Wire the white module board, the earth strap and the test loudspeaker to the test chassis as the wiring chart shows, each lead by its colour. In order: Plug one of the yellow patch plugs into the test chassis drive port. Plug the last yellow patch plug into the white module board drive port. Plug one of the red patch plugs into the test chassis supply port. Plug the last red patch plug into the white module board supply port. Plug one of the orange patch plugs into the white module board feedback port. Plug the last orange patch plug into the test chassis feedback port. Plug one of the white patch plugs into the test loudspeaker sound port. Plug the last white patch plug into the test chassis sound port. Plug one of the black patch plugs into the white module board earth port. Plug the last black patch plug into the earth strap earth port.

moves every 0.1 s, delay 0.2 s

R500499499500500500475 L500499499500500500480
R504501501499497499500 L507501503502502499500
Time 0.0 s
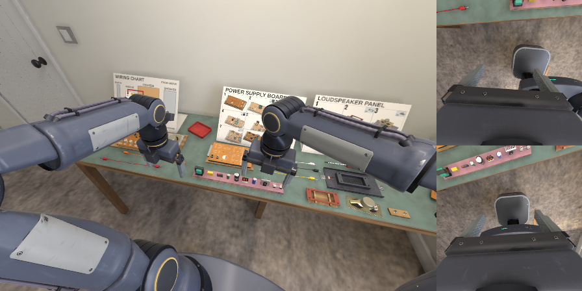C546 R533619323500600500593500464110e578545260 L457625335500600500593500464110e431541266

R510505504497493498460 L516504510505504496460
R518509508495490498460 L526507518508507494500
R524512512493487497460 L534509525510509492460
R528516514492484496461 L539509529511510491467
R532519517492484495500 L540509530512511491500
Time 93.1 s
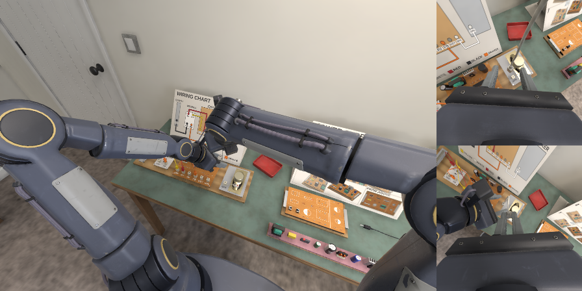C546 R506611348504586551595480526011e561545267 L503644361556573538555501417048e423552299

hold
hold
hold
hold
R503505497501501501500 L497502498501499500500
R506514496503502503500 L492505498501498499500
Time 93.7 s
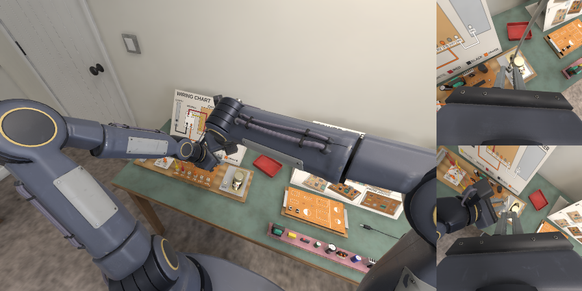C546 R506611349504586551595480526011e561545267 L503644361556573538555501417016e423552299

R510524494506502505500 L487509498500497499500
R514531492508503507500 L483512498500496499500
R518538490509505509500 L480515497501496499500
R520541488510505510500 L477517497501495499500
R518542489509506509500 L479519498501493499500
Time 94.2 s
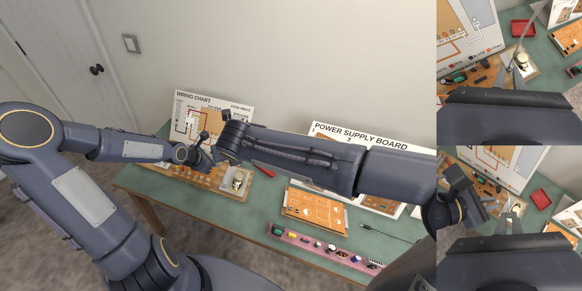C546 R511623346499581559597487520011e564543263 L496649361555572542560500420016e419555298

R515543490507508508500e486502509 L484520499501493499500
R512543494506510506500e486509523 L490522499500493499500
R509540499504513504500 L495523500500492500500
R507537502503516502500 L499523500500491500500
R506532502502517501500 L501519500500492500500
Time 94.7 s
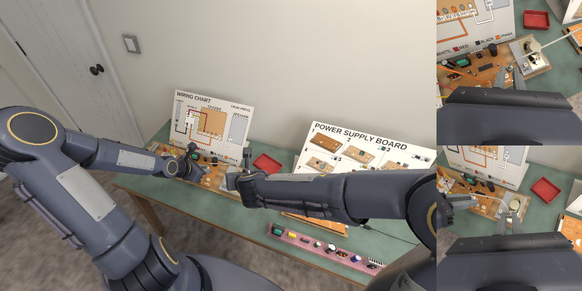C546 R519646342498572569600498504011e558546270 L487661361552570549569500428016e419558305

R504527502501515501500 L501515501500494501500
R502519502500511500500 L501510501500496501500
R502512501500507500500 L502506500500497500500
R501505500 L501502499
hold
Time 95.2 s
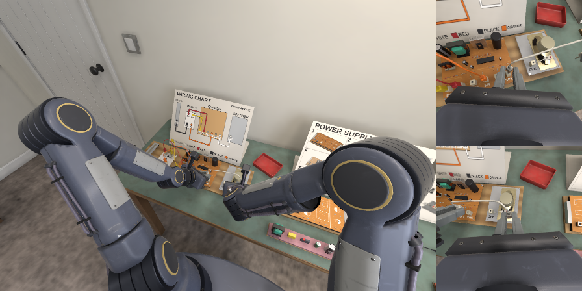C546 R521661344514571569598500480011e549553281 L488669361545571554577500436016e424560313

hold
hold
L501501500
L501502500
L501504500
L501504499
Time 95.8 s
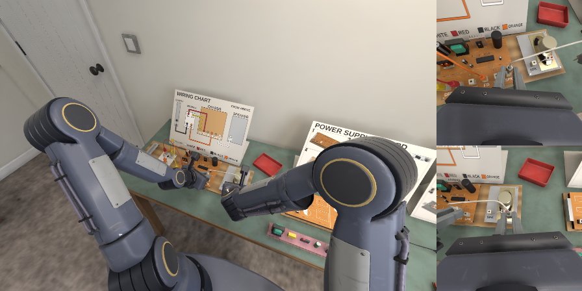C546 R522662344516571569597500477011e548554282 L488671361545571555577500437016e425561314

L501505499
L501506499
hold
R501500499500501500500
hold
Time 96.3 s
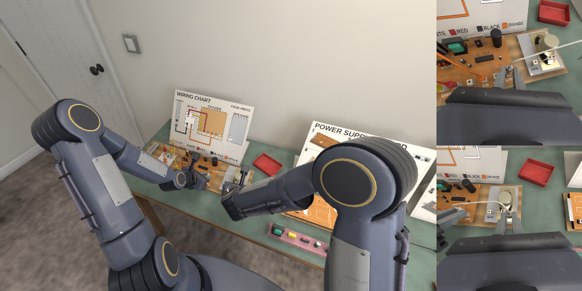C546 R522662344516571569597500477011e548554282 L488673362545570555577500437016e425564317

hold
L500501499
L500497500
L500494500
L500493499
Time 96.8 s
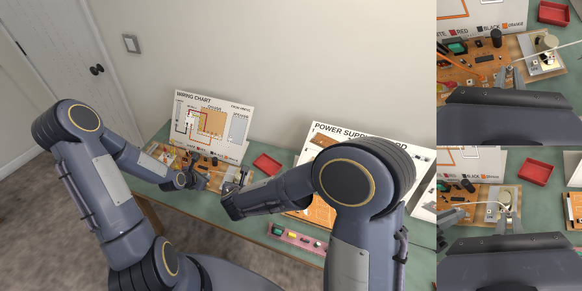C546 R522662344517571569597500477011e547554282 L488672362545570555577500437016e424563317

hold
L500498499
hold
hold
L500500498
L499502497
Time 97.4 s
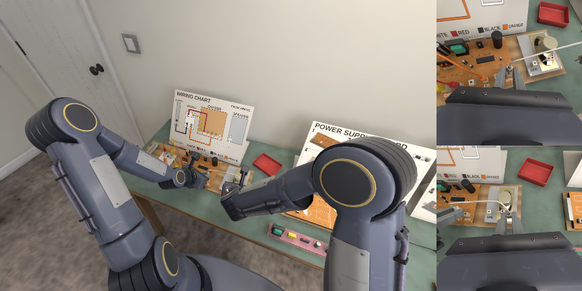C546 R522662344517571569597500477011e548554282 L488671362545571555577500437016e425561314

L499504497
L500505498
L501506499
L501506499
L501504499
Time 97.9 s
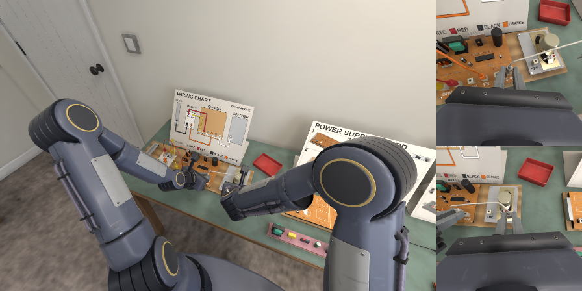C546 R522662344517571569597500477011e548554282 L487673361545571555577500437016e424563316

hold
hold
L501504499
L502508500
L502509501
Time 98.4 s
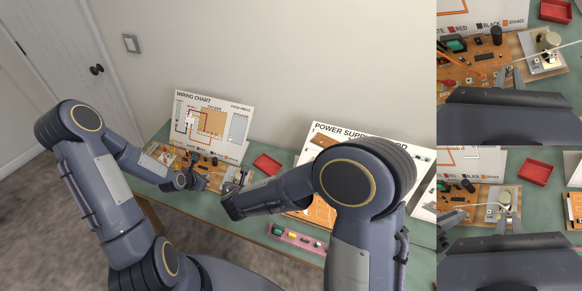C546 R522662344517571569597500477011e548554282 L488674361545570555577500437016e425564318

L502508501
hold
L501506501
L501503500
L500499499
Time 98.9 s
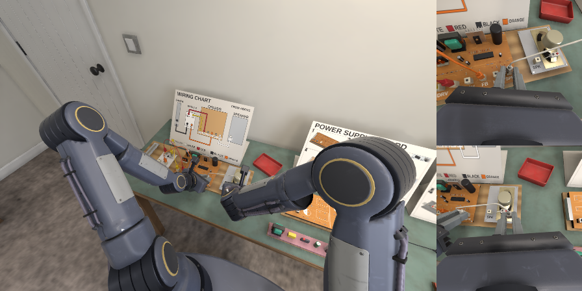C546 R522662344517571569597500477011e548554283 L488676362545570556577500437016e424567320

hold
L500498499
hold
hold
L500498499501500500514
L500498499501500500509
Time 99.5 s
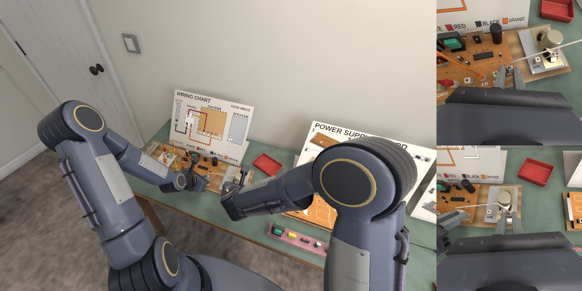C546 R522662344517571569597500477011e548554282 L488676361545571555577500437016e424566319

hold
hold
hold
hold
L498495495
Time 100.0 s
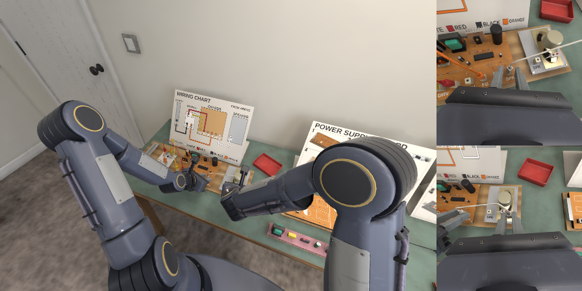C546 R522662344517571569597500477011e548554282 L487675362545570555577500437025e424566319

L495488489
R496499502501498500500 L488480489500498500500
R488500508501496500500 L480475497500495500500
R480502514500493500500 L475475509500491500500
R474505520500490500500 L474477521500488500500
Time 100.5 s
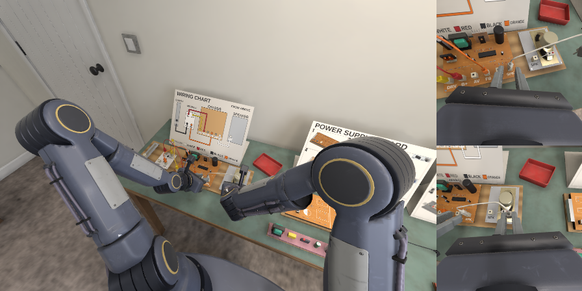C546 R520662345515570569598500479011e547554282 L483669358544570556579500438025e423561312

R475509521500490501500 L478481523500489500500
R479511518500492501500 L485486518500492501500
R486512512501495500500 L491491510500495501500
R495511505501498500500
R500508501
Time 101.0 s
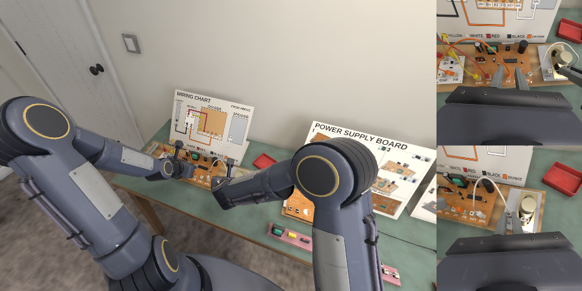C546 R507667356504571571600500494011e543562289 L472659368532571563589500454025e425552299

R501503500 L501499499
hold
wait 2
R500500500
R500501501
R501502501
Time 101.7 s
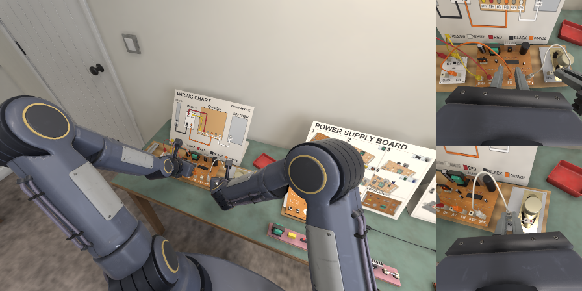C546 R507670356504570571600500494011e542564291 L472659369532571563589501454025e425551299

R501503500
R501504500
R500506499
R500507499
R500506499
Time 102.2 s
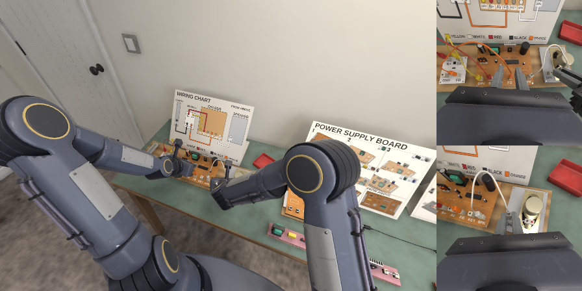C546 R507671357504570571600500494011e542565292 L472659369532571563589500454025e425551299

R500504499
hold
hold
R500505500
R499509500e495506504
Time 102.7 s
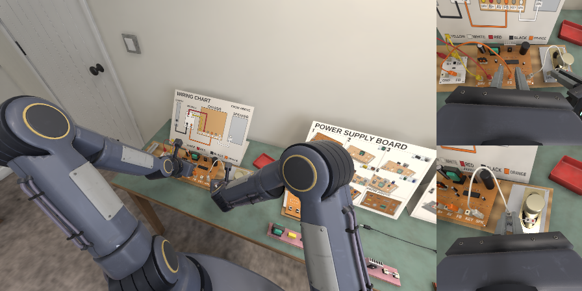C546 R507674357504570571600500494011e541567294 L472659369532571563589501454025e425552299

R499510501
R500508502
R500507502499499501500
R500506502
R500503500
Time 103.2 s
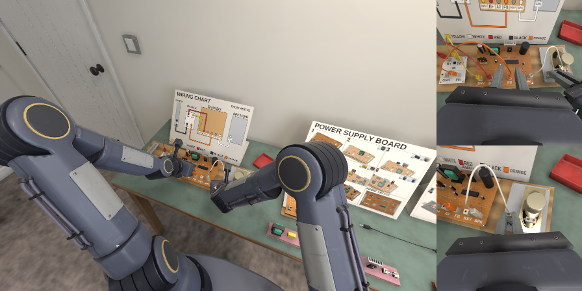C546 R507676358505570572600500494011e540568295 L472659369532571563589501454025e425552300

R500500499
hold
hold
hold
hold
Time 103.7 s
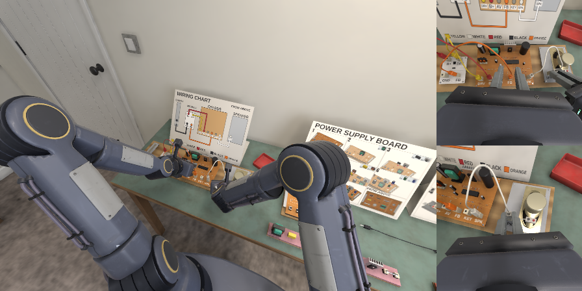C546 R507676357504570571600500494011e541568294 L472659369532571563589500454025e425552299

R500500499500500500515
R500500499500500500509
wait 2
R500499499
hold
R500497498 L501498499500500500509
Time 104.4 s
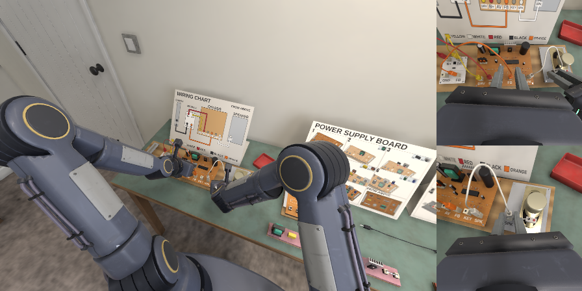C546 R507676357504570571600500494020e541568294 L472659369532571563589500454025e425551299

R500492493 L504490500500503500500
R500486486 L506482502500506500516
R502479481 L505476503498506504500
R505474481 L505473503495506508507
R513468485498503503500 L509471505494507510500
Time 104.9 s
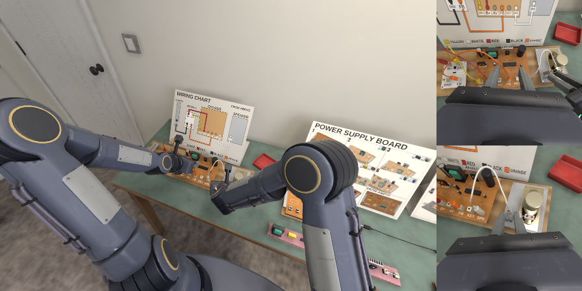C546 R507672353504570571600500495020e541565292 L473654369535571560586501449041e425550296

R521465488496506506500 L512473508494506510500
R530468489494509508500 L517477512496507507500
R537473489493512509505 L521482515498508505500
R540480488492513509500 L524487517499510501500
R541488487491513508509 L525490517501512496505
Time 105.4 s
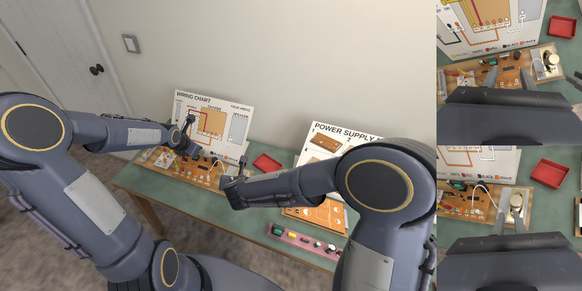C546 R518655346504575566598509484020e553552279 L479641375530582549578508438048e434544290

R544493486491514508500 L524492516503513493500
R543497487491514507515 L522493513503512491500
R543500488490514507500 L518494509503512489500e476520518
R543501489490513507500 L513495506504511489500
R544502488489513508500 L507496504503507492500
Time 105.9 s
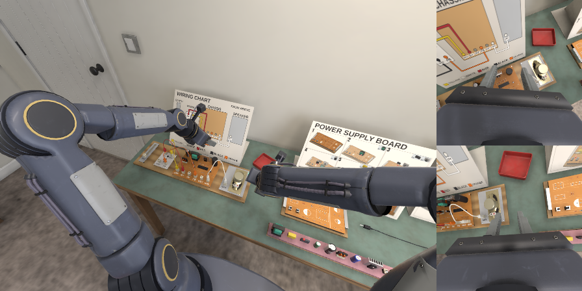C546 R543650339507587549587519455035e574546265 L492636384551575542561503421053e427551302

R542502486490513508500
R542502486490513508500
R542502485490512508500 L501500498500500500503
R544503484490512509500
R543502483490511510500
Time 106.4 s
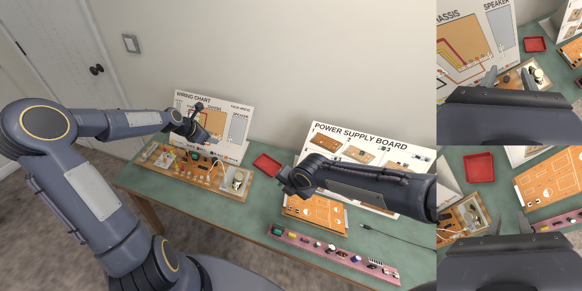C546 R564651333503595532572520434035e585547259 L494635385558571540556501417053e423555304

R544502483490512510500
R542503484491511510500 L500499499500500500495
R541503484492511511500
R542503485492511511500
R542503486493511511500 L500499498500500500504
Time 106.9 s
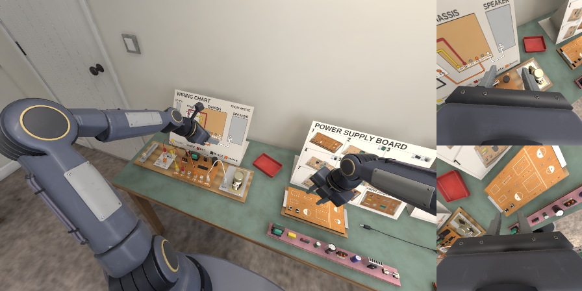C546 R587653325490598515553518417035e597550252 L494635385558571540556500417056e422555304

R541503487494511512500 L500499499500500500514
R540502488495512512500e522517497 L500499499
R541502489495512512500
R541502491496512512500
R542503492496512512500 L499499499500500500503
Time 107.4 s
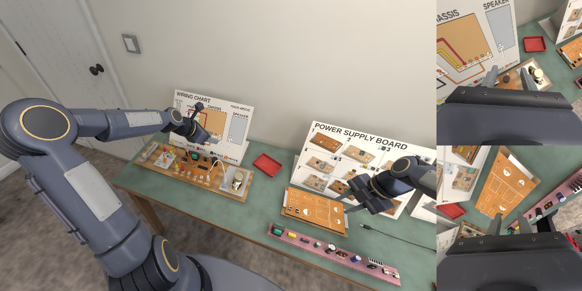C546 R610654318470595508529517406035e607557249 L494635385558571540556500417050e422555304

R540506490497512512500 L499499499500500500489
R537509489497513512500
R533513489497514512500
R530518491497514512500
R523523493497514511500
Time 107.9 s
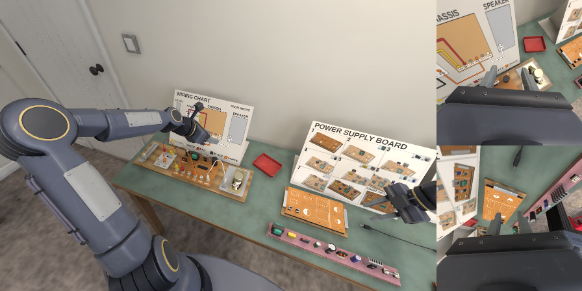C546 R631658314451586511502514401035e619569250 L494635385558571540556500417050e422555304

R518527495497514510500
R514526497497514510500
R512523498497513510500
R509517499498512509500
R506512499498510507500
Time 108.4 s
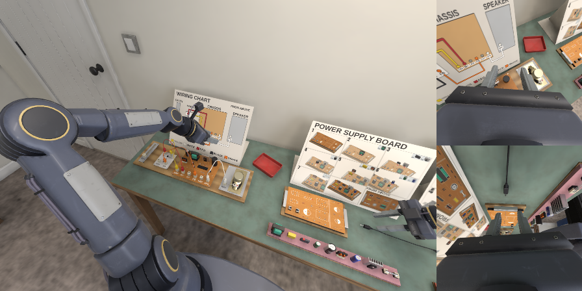C546 R642671311438575521474505404035e629586252 L494635385558571540556500417050e422555304

R504506499499506503500
hold
R499499500500500500500
hold
hold
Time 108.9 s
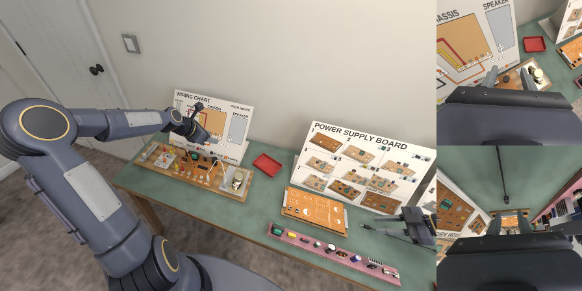C546 R645676311434571527462501407035e632594251 L494635385558571540556500417050e422555304

hold
hold
hold
R498499500 L498500500
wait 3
R498506501500501500489
R497513503
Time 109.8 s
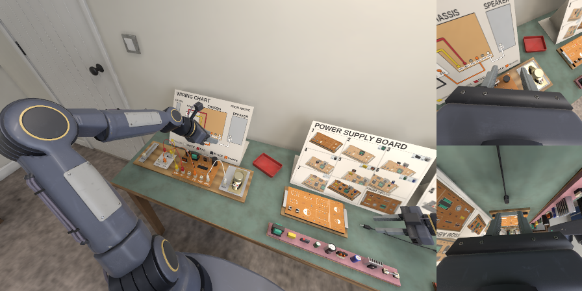C546 R645675311434571527463500407035e632594252 L494635385558571540556500417050e422555304

R497517503
R498517502
R499514501
R499509500
R499505500
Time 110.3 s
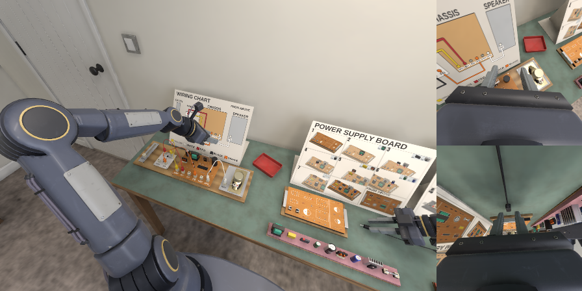C546 R644683313434570527462500408024e633600253 L494635385558571540556500417050e422555304

hold
hold
R499499499499500500476
hold
hold
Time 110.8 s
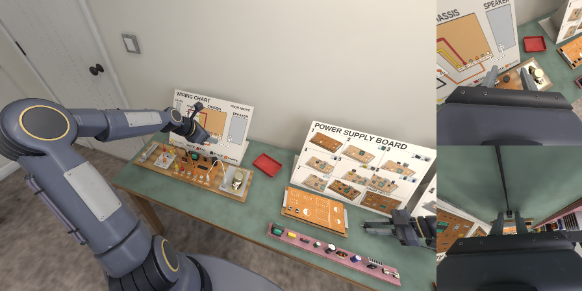C546 R644685313434570527462500408024e633601254 L494635385558571540556500417050e422555304

hold
hold
hold
R500497499
R501489499
R502479498501500499500
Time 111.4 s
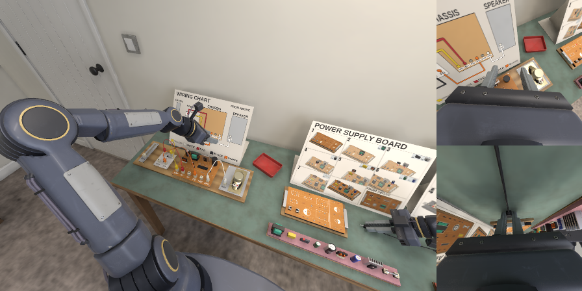C546 R644685313434571527462499408011e633601254 L494635385558571540556500417050e422555304

R504465498502497497500e497480493
R506454497503493495500
R508450495504490493500
R509449494506487492500
R510450495506486491500
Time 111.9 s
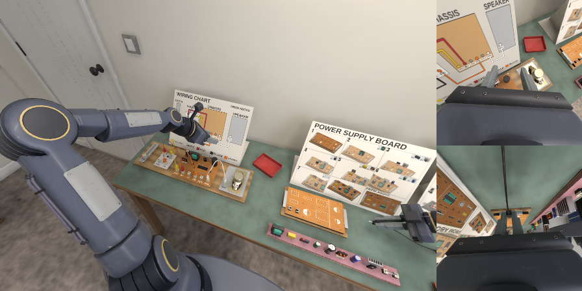C546 R646672312436573525466503406011e631592251 L494636385558571540556500417050e422555304

R511450498506487490500
R509450498507487488500
R507451496508488488500
R502451497508488488500
R498453501508488488500
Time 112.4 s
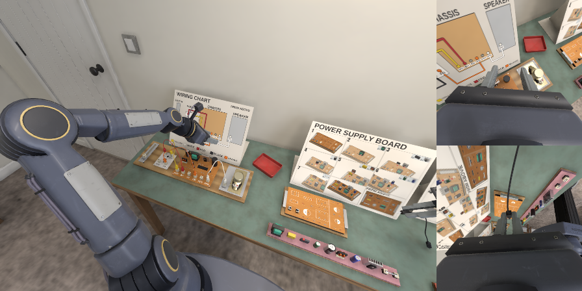C546 R652642310447582520495520402011e624575248 L494636385558571540556500417050e422555304

R491458505508488487500
R484465508509489488500
R477473511509489488500
R471479515509488488500
R465485518509488489500
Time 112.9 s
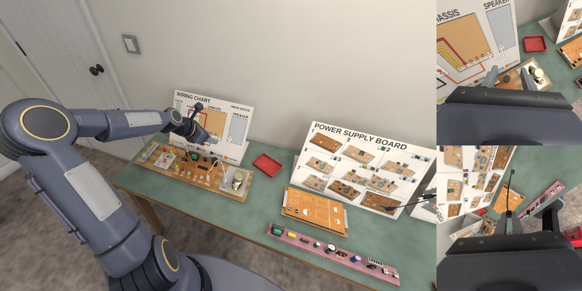C546 R648621312462589524522534408011e613561243 L494636385558571540556500417050e422555304

R461490521510488489500
R458494521510488489500e482485488
R456495521509488489500
R455496521509488490500
R455497522509487491500
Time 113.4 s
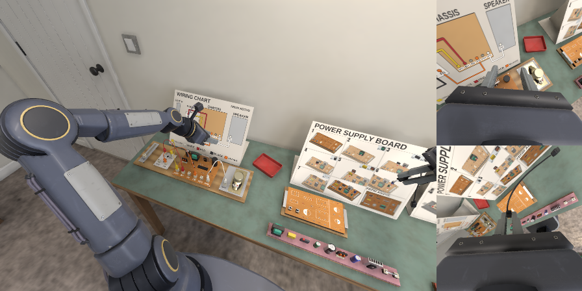C546 R628615323475591532549541423011e602551237 L494636385558571540556500417050e422555304

R453497522508487491500
R453497522508487491500
R454498521508487491500
R453499522507486491500
R455500522506487491500
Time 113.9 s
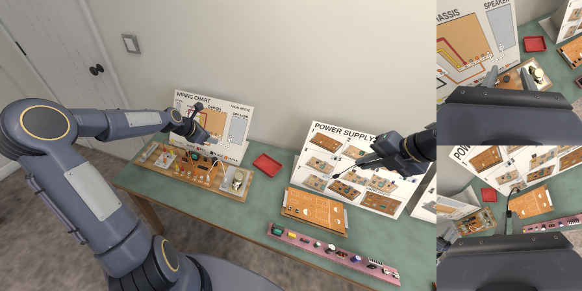C546 R606614334482590540571540442011e597547236 L494635385558571540556500417050e422555304

R455501522506487491500
R454500522506487491500
R453499522505486491500
R452498522504486491500e497505527
R454497522504487491500e495505529
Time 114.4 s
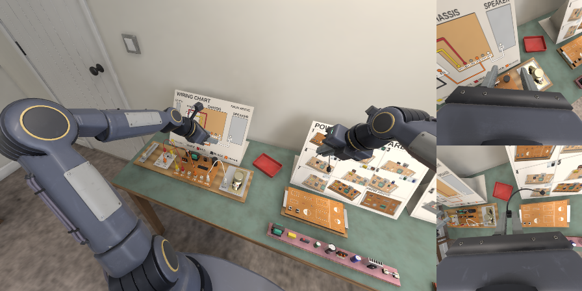C546 R578614348487587547590530470011e594547246 L494635385558571540556500417050e422555304

R453498522504486490500e490505532
R453499522503486490500e486505534
R453499521503487490500e483506535
R453499521503488489500
R454498519503488489500
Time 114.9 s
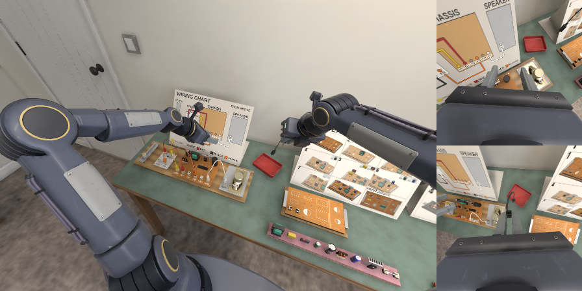C546 R552613361490587549599514496011e588550263 L494635385558571540556500417050e422555304

R454497518503487489500
R456497518503487489500
R459498519503489489500
R461497518503490490500
R466497515502493492500
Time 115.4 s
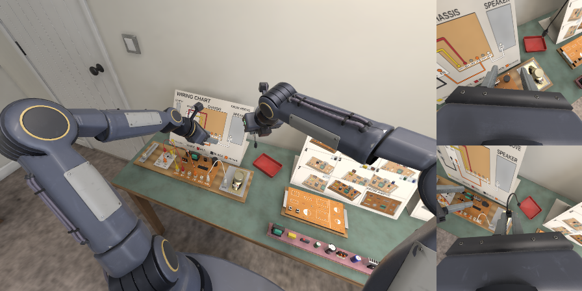C546 R529613371496586551598495518011e576553276 L494636385558571540556500417050e423555304

R473497512500497494500 L501499498
R481498508498500496500
R488499505498501498500
R492499503499501499500
R496499501
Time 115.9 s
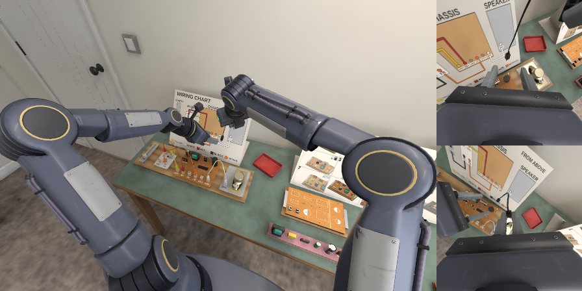C546 R513612379502586551594481528011e560559287 L494636385558571540556500417050e423555304

hold
R501499499
hold
hold
hold
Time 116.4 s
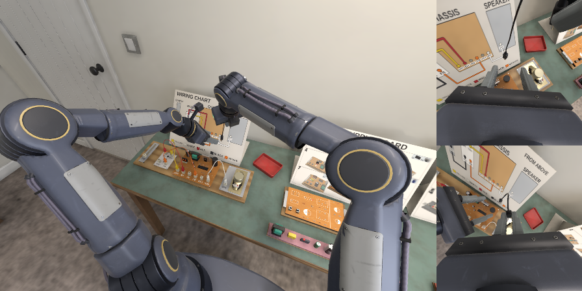C546 R510612380504586550594480527011e557560289 L494636385558571540556500417050e423555304

R501499498
R502499498 L502499498
hold
hold
hold
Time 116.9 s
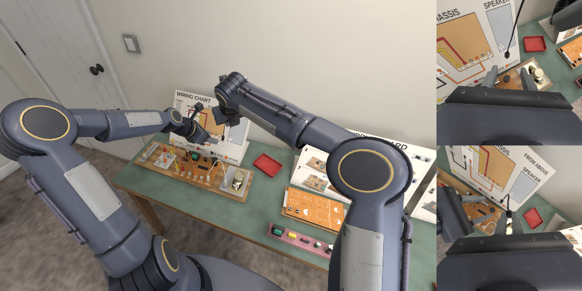C546 R510612380504586550594480527011e557560289 L494636384558571540556500417050e423555304

hold
hold
hold
hold
hold
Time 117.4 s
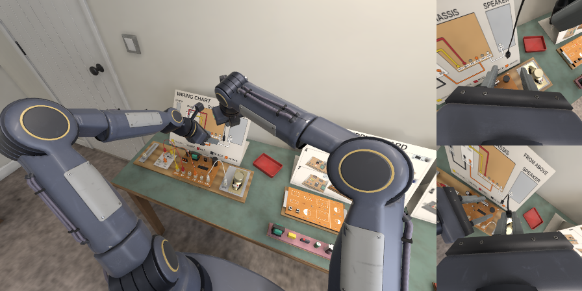C546 R510612380504586550594480527011e557560289 L494636384558571540556500417050e423555304

hold
hold
B499504500
B496512500
B493521500
